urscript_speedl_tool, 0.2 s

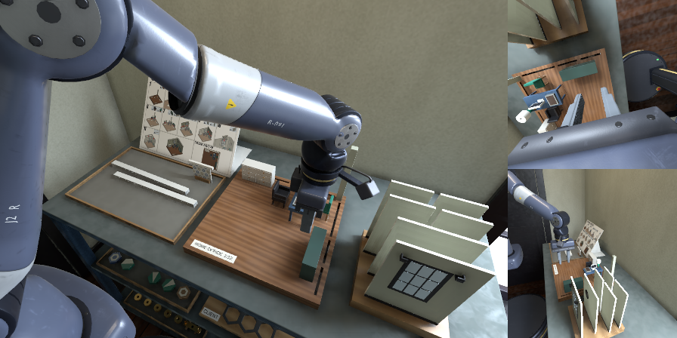R 117 432 352, 0 100 0, -37 0 -93, 34. Base. Camera 660, 1 65 76, 100 -1 0

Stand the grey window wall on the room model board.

speedl(in_tool([0.012, 0.018, 0.001, 0.00, 0.00, 0.21]), a=5)
rq_move(176)
set_base([0.000, 0.000, 0.00])
